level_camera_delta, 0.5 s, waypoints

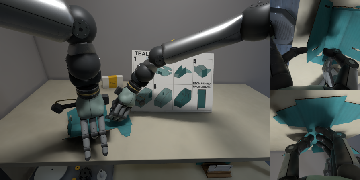R -78 378 404, -55 82 -19, 34 1 -94, 3, tips 0 -11 145, 23 10 146, 0 10 147, -23 10 147. L -121 338 296, -2 100 4, -33 -5 94, 36, tips 0 28 129, 23 -102 130, 0 -25 131, -23 -103 129. Base. Camera 409, 3 52 86, 100 -6 0

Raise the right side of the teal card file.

R501510499500500500499t500500500i500510504m500500500r500500500 L494490516500500500498t500499499i500498498m500502499r500500500 B500500500
